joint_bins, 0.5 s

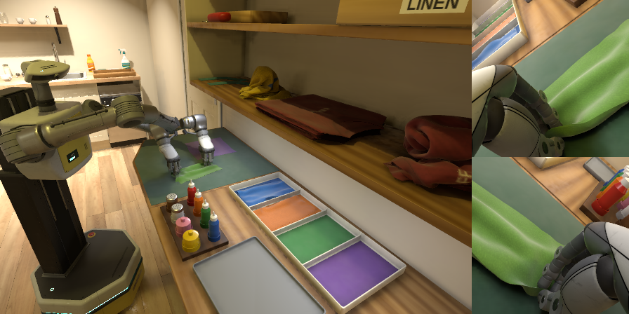R joints 111 9 -105 80 -89 87 -40, 539 97 15, 0 1 -100, 63 -78 -1, 0, tips 18 45 131, 25 61 134, 6 60 133, -11 43 65. L joints 45 44 -29 101 71 -77 -11, 683 199 15, 0 0 -100, -54 84 0, 3, tips 17 -41 133, 25 -59 134, 6 -60 134, -11 -45 63. Torso joints 581. Base. Camera 871 -1038 699, -2 89 -46, 100 3 2

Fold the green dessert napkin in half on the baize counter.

128 128 128 128 128 128 128 0 128 126 129 128 128 129 129 128 129 128 129 127 128 128 128 128 128 128 128 5 128 125 127 128 130 128 128 130 128 128 129 131 128 128 128 128
